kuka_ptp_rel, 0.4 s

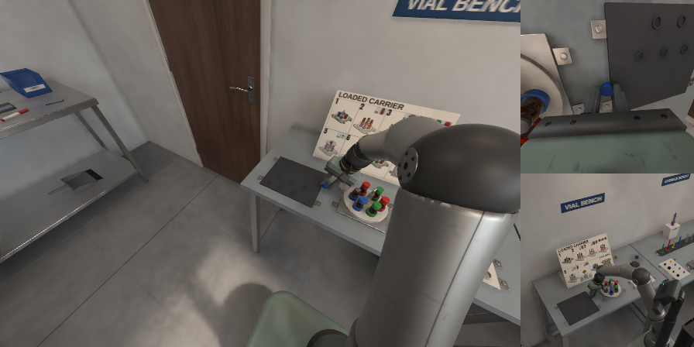R joints -25 25 -14 103 31 52 -6, 528 187 23, 1 31 -95, 1 95 31, 23. Torso joints 405. Base. Camera 2 191 557, 60 35 -72, 50 -86 0

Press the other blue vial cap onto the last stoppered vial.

PTP_REL {A1 -1.07, A2 -3.83, A3 -2.26, A4 -1.85, A5 -5.56, A6 5.32, A7 4.07}
GRIP(15.3)
